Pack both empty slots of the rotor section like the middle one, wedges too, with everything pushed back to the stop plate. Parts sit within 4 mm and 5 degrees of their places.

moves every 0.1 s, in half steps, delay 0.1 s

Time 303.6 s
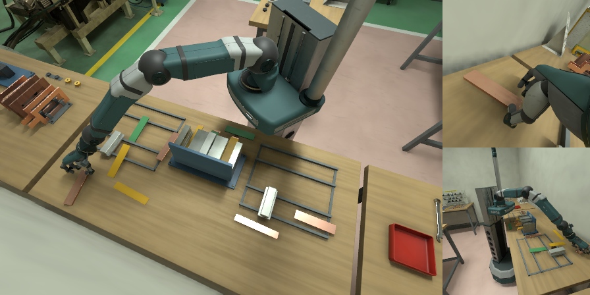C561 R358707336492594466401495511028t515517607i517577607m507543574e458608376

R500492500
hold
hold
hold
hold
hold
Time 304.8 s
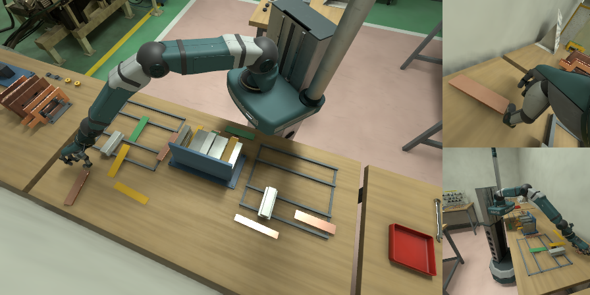C561 R356704344491593464402497518028t516517607i517577607m507543574e458604379

R496496525
hold
hold
hold
R500500500 B501500504
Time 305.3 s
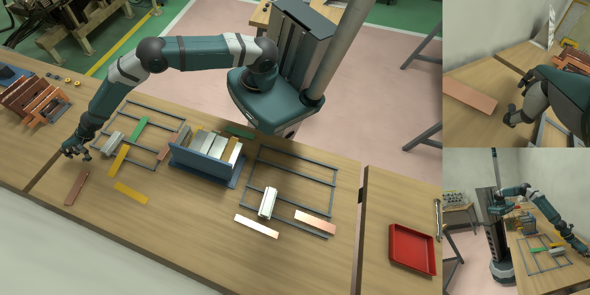C561 R355703350489593464403498522028t516517607i517577607m507543574e457602382

B505500518
R501500497 B510500538
R500500494 B515501553
B516501558
R500500500 B514501553
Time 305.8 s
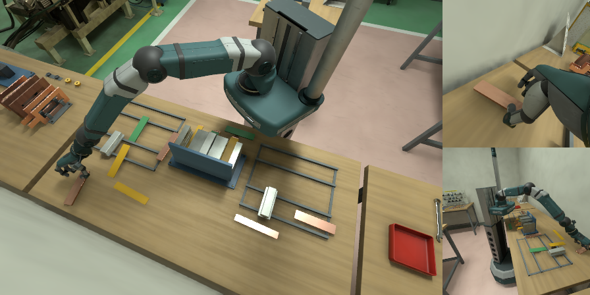C561 R359702325494592462401498511028t516517607i517577607m507543574e457602371

B510500539
R501500502500500500500 B505500519
R499500503
R499500504
R501498502
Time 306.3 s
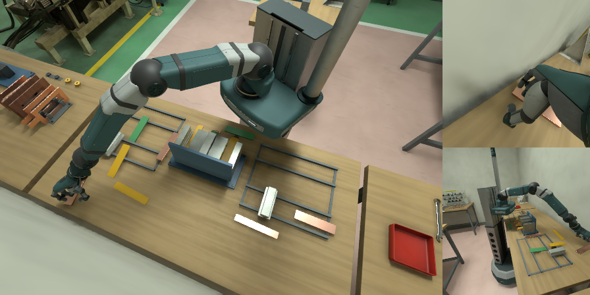C561 R364703306497593462400498502028t516517607i517577607m507543574e458603359

hold
hold
hold
R493500517497504499500
R487502536497510499500
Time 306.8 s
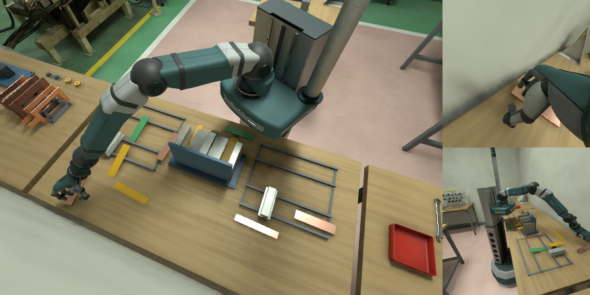C561 R364703307497593462400498502028t516517607i517577607m507543574e458602359

R479504558497514497500
R475506571495518497500
R477506571495518497500
R480504561495516497500
R485502543497510497500
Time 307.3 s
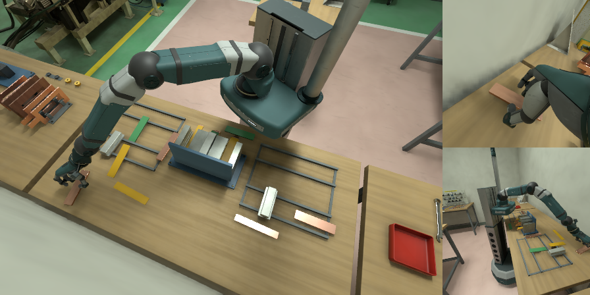C561 R359704322494591459401501516028t516517607i517577607m507543574e456602365

R492502526499506498500
R497502516
R499500509500502500500
hold
hold
